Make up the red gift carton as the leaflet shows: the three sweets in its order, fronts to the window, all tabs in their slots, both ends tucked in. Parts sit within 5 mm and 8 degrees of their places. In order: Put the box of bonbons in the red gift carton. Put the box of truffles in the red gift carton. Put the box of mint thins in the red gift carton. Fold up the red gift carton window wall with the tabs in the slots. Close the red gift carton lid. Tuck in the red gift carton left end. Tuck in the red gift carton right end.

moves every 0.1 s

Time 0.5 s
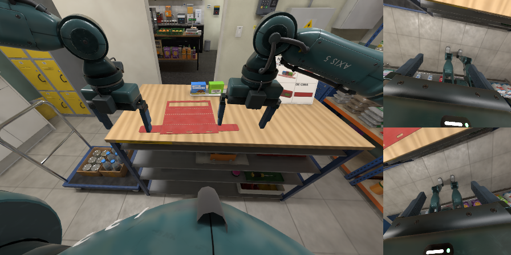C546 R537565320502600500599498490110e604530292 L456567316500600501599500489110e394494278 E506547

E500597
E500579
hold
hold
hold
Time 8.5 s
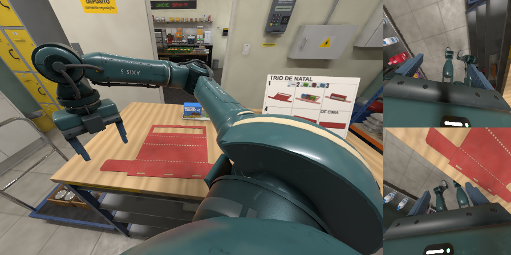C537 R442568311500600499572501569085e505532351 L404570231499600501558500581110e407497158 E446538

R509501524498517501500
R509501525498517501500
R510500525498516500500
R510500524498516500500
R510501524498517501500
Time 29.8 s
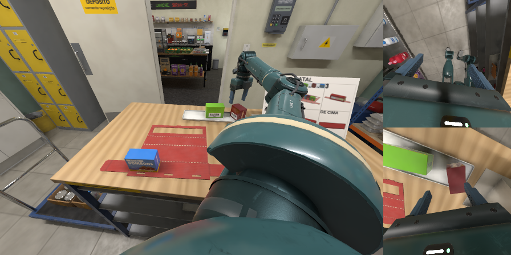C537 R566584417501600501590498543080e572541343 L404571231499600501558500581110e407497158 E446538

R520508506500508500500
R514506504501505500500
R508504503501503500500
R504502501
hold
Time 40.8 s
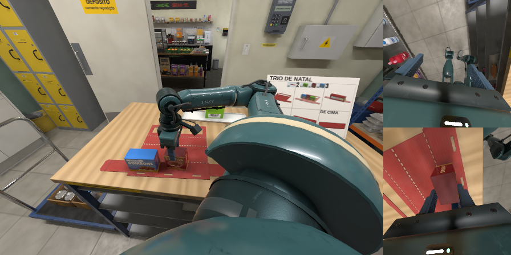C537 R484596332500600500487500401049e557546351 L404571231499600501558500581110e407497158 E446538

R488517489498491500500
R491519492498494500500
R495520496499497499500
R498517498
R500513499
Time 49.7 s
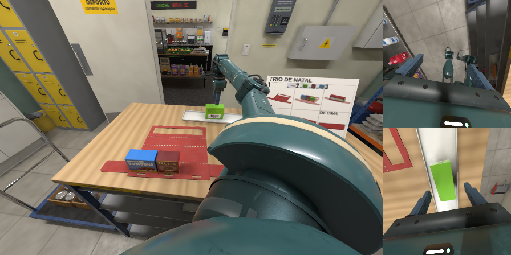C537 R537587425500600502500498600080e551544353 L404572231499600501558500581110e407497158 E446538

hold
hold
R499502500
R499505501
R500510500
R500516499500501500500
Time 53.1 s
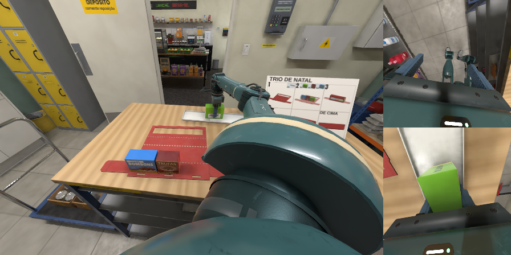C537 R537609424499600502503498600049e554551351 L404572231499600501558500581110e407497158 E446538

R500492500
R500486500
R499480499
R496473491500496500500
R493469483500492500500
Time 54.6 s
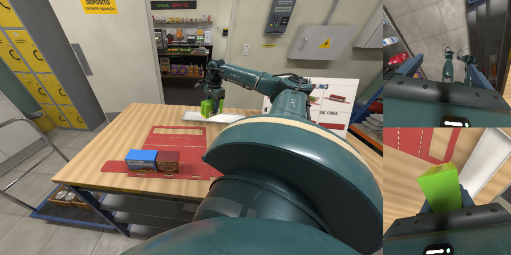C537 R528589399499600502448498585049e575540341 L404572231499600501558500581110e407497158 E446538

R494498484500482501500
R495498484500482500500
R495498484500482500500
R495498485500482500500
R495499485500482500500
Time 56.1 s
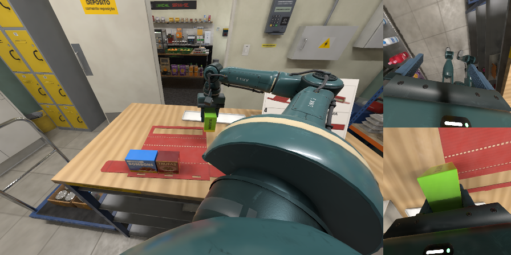C537 R522588373499600499400499499049e584535333 L404572231499600501558500581110e406498158 E446538

R497500484500482500500
R497501484500482500500
R497501484500482500500
R497501484500482500500
R497501484499482500500
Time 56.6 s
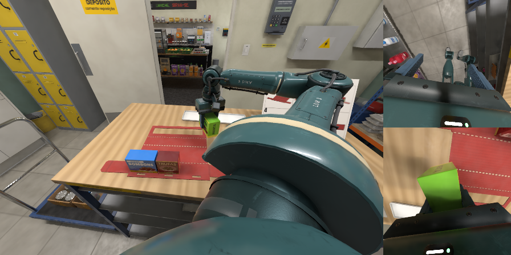C537 R520589366499600499405499469049e586534331 L404572231499600501558500581110e406498158 E446538

R497501484499482500500
R497501484500483501500
R497501484500483501500
R497501483500482500500
R496502482500482500500e502503498
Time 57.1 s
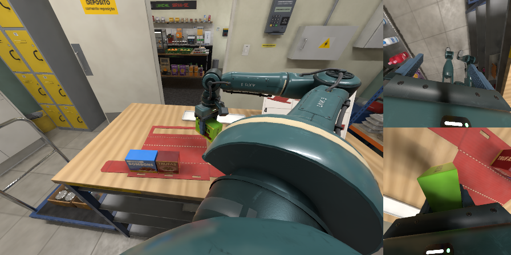C537 R519589357499600499420498440049e588532329 L404572231499600501558500581110e406498158 E446538

R496502482500482500500
R497501481499482500500
R497501481499482500500
R495502479500482500500
R494503477500482500500
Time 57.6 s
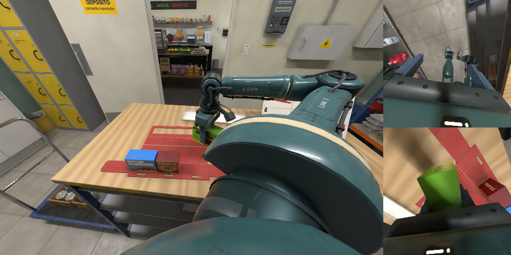C537 R516590347500600498447498415049e589533328 L404572231499600501558500581110e407497158 E446538

R491504475500482500500
R489505474500482500500
R487506474500482500500
R487507475499482500500
R488508481499484500500
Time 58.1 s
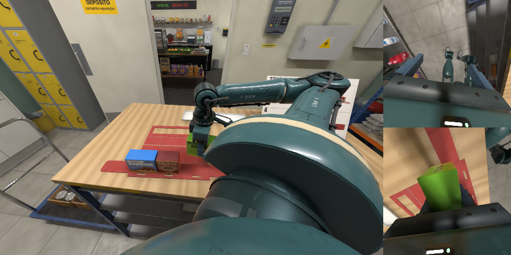C537 R511593334500600498475499403049e585535332 L404572231499600501558500581110e407497158 E446538

R492505490499490500500
R497502497
hold
hold
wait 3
R499499500 B500500499
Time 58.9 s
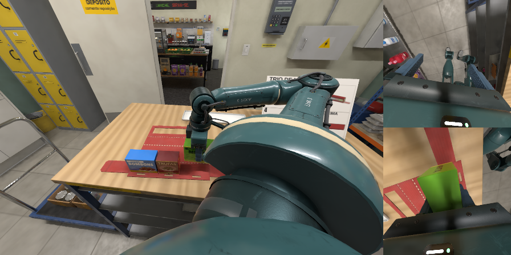C537 R509595331501600497487497401049e583536335 L404572231499600501558500581110e407498158 E446538

B500501497
R498500501501499500500 B500501496
R497500501 B501501496
R497499500500499500500 B501501495
R497499501 B501501494
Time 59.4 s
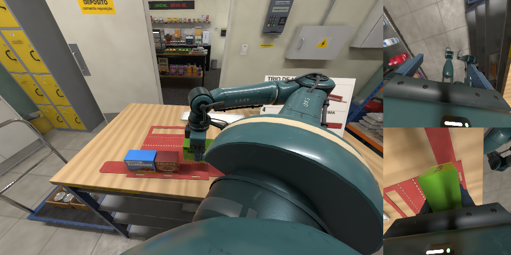C537 R507595331501600498488498401049e582536336 L404572231499600501558500581110e407498158 E446538

R496500501500498500500 B501501492
R496500500 B501502492
R496500500500498500500 B501502491
R495499501500498500500 B501502490
R494499501500498500500 B501502489
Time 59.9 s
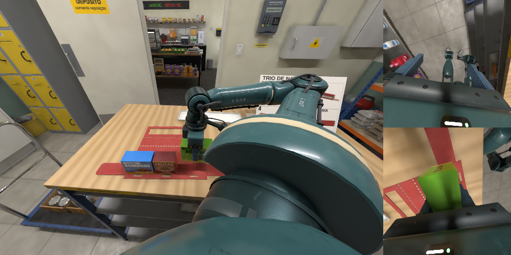C537 R506595331501600498491498400049e580538338 L404572231499600501558500581110e406497158 E446538

R494500501500498500500 B502503488
R493500501500497500500 B502503487
R492500501500497500500 B502503487
R493499501500497500500 B502503486
R493499501500497500500 B502503485
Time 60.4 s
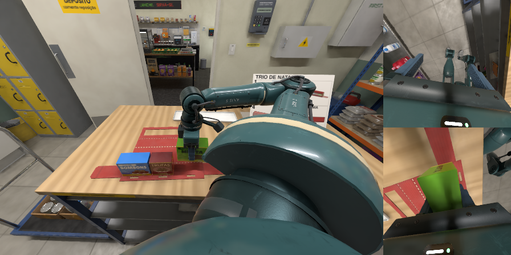C537 R501595332501600498496498400049e575540341 L404572231499600501558500581110e406497158 E446538

R492500501500497500500 B502503484
R491500501500497500500 B502503483
R491500500500497500500 B502504482
R490499500500496500500 B502504482
R490499500500496500500 B502504482
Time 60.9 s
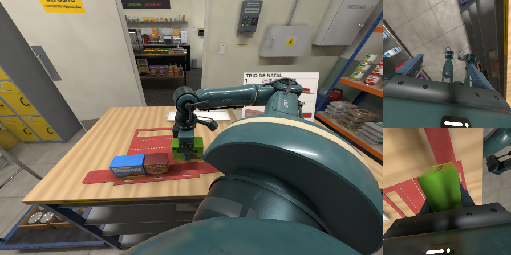C537 R497595332501600498502498400049e570543344 L404572231499600501558500581110e407497158 E446538

R490500500500496500500 B503504481
R490500500500496501500 B503504480
R489499500500496500500 B503504479
R489499500500496500500 B502504478
R488500500500496500500 B503505478
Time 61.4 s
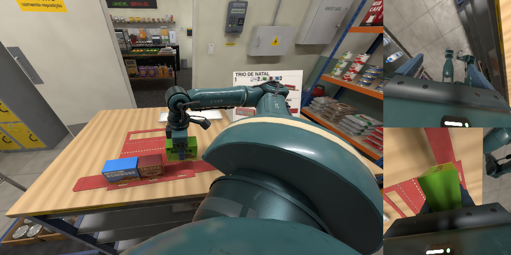C537 R492595332501600498509498400049e565546347 L404572231499600501558500581110e406497159 E446538

R488500500500495500500 B503505478
R488499499500495500500 B503505477
R488499499500496500500 B503505476
R488500499500495501500 B503505476
R487500498500495500500 B503505476
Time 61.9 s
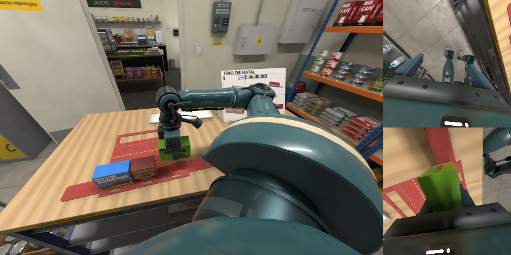C537 R485595332501600498517498401049e557549350 L404572231499600501558500581110e406497159 E446538

R487500498500495500500 B503505476
R488500498500495500500 B503505475
R488500498500495500500 B503505475
R487499498500495500500 B504505475
R487499497500495500500e485501504 B504505475
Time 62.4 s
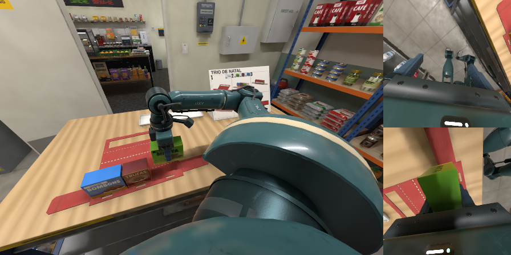C537 R478595331501600498527498404049e548552353 L404572231499600501558500581110e406497158 E446538

R487500497500495500500 B503505474
R487500497500495500500 B503505474
R487499496500495501500 B503505474
R487499496500495501500 B504506474
R487499496500495500500 B504506474
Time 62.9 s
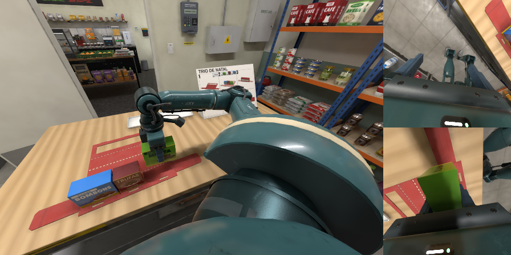C537 R472594329501600498535498406049e541552354 L404571231499600501558500581110e406497159 E446538

R487500495500495500500 B503506474
R487500496500495500500 B503505474
R488500495500495500500 B503505474
R488499495500495500500 B504505474
R488500495501495500500 B503505475
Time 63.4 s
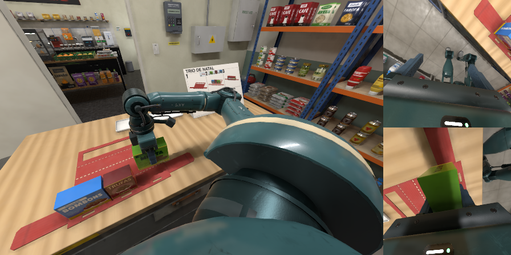C537 R464594326502600498545497410049e532554355 L404571231499600501558500581110e407497158 E446538

R488500495501495500500 B503505475
R488499494500495500500 B503505475
R489499494500495500500 B504505475
R489500494500495500500 B503505476
R489500494500495500500 B503505476
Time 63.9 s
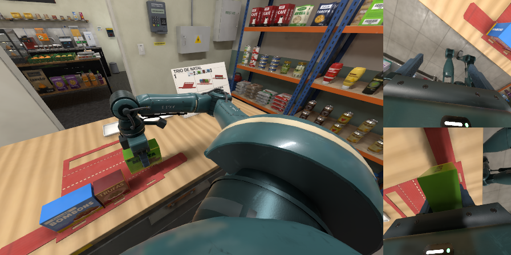C537 R458594323502600499553498415049e524555354 L404571231499600501558500581110e407497158 E446538

R489499494500496500500 B503505476
R489499494500496500500 B503505477
R490500494500495500500 B503505477
R491500494500495501500 B503505478
R491499494500496501500 B503504478
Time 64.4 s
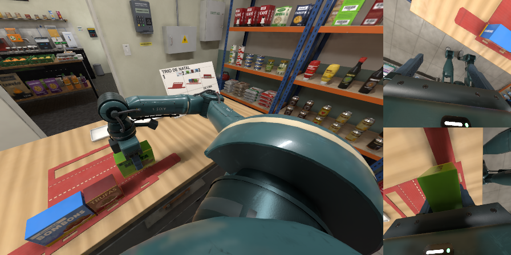C537 R452594320502600499560498420049e518556353 L404571231499600501558500581110e407497158 E446538

R491499494500496500500 B503504479
R491500494500496500500 B503504480
R491500494500496500500 B502504480
R492499494500496500500 B502504481
R493499494500496500500 B502504481
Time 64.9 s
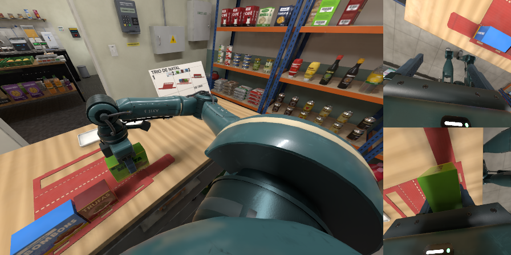C537 R448594317502600499566498424049e512556352 L404571231499600501558500581110e407497158 E446538

R493500494500497500500 B503504482
R492500495500497500500 B503504483
R493499495500497500500 B502504484
R494499495500497500500 B502503484
R495500495500497500500 B502503485
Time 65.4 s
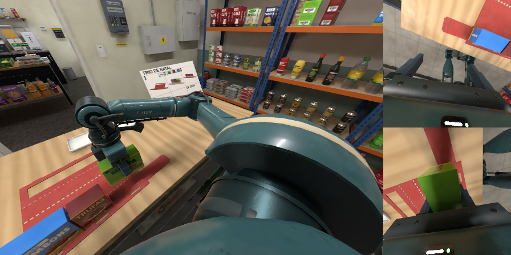C537 R444594314502600499570498428049e507556351 L404571231499600501558500581110e407497158 E446538

R495500495500497500500 B502503486
R495500495500497500500 B501503487
R495499495500497500500 B501502488
R496499496 B501502488
R496500497500498500500 B502502489
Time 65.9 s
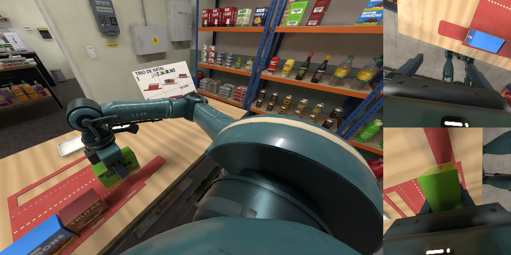C537 R441594312502600499573498432049e504556350 L404571231499600501558500581110e407497158 E446538

R496500497500498500500 B502502490
R497499497 B501502492
R498499497500499500500 B501502493
R498499497500498500500 B501502493
R497500498 B501501494
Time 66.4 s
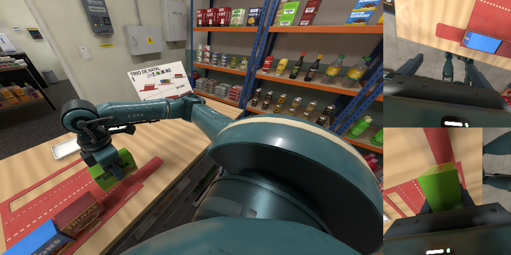C537 R440594310502600499575498434049e501556349 L404571231499600501558500581110e407497158 E446538

R498500498 B500501495
B500501496
R499499499500499500500 B500500497
hold
B500500499
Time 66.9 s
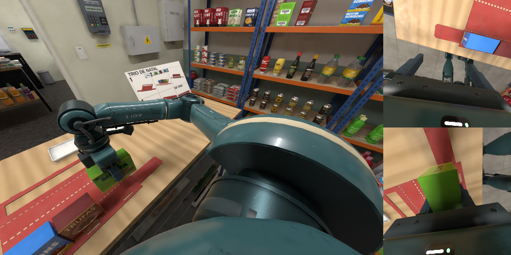C537 R439594309502600499576498435049e501556348 L404571231499600501558500581110e407497158 E446538

hold
hold
hold
hold
E504500
E522502
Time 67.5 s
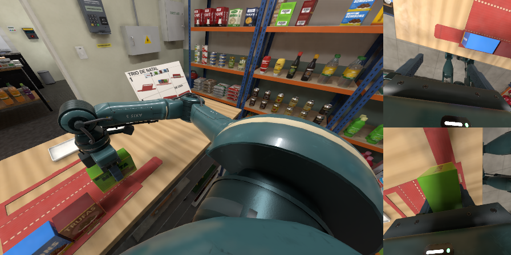C537 R440594310502600499576498435049e502556348 L404571232499600501559500581110e406497159 E446538

E552504
E587506
E617507
E634508
E637509
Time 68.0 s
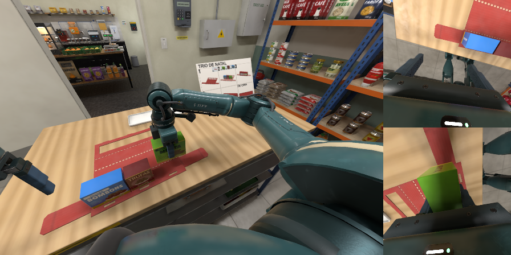C539 R488594330502600498534498406049e561556333 L418571280500600501591500542110e384497215 E476540

E625508
E599506
E562504
hold
hold
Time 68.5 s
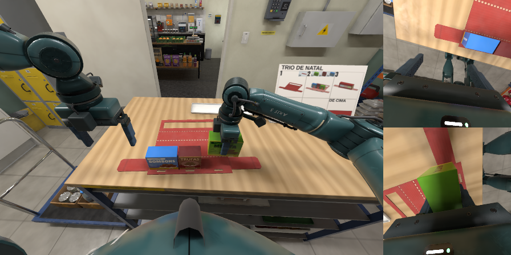C541 R531593327501600498492498400049e598555300 L446570310500600501600500501110e389496264 E500541

hold
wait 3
R499501499
R498502499500499500500e501495500
R497504498500497500500
R495506497500496500500e500495501
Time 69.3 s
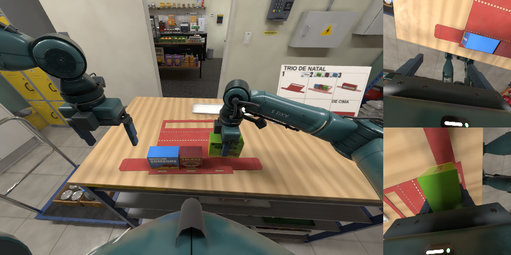C541 R531594326501600498493498400049e599554299 L447570310500600501600500500110e389496265 E500541

R493511495500495500500
R493512496501495501500
R493514496500496501500
R494514497500497500500
R495512498
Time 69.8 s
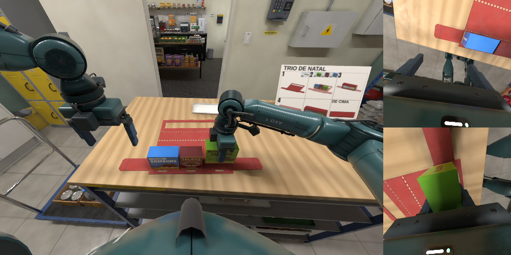C541 R527601324501600498501498400049e597556300 L447571310500600501600500500110e389496265 E500541

R497510498
R499507499
R499504500
R499502500
hold
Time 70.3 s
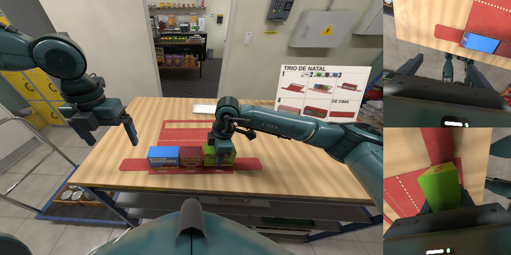C541 R526605324501600498502498400049e596558300 L447571310500600501600500500110e389496265 E500541

hold
hold
R500500499
R499501499
R498503499
R497504499
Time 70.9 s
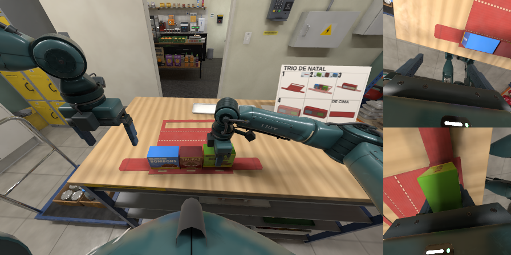C541 R525606323501600498501498400049e596559300 L447571310500600501600500500110e389496265 E500541

R498505499
R499505499
R500504499
R500503500
R500503500
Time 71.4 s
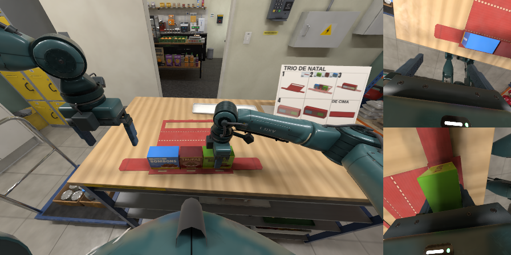C541 R525608323501600498501498400049e596560300 L447571310500600501600500500110e389496265 E500541

hold
R499501500
hold
hold
R500502500500500500521
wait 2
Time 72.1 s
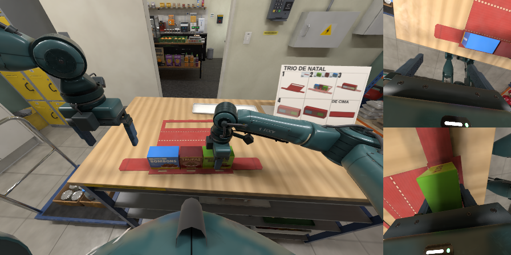C541 R525609323501600498501498400054e596560300 L447571310500600501600500500110e389496265 E500541

R500500500
hold
hold
hold
hold
R500496500 Le500505498
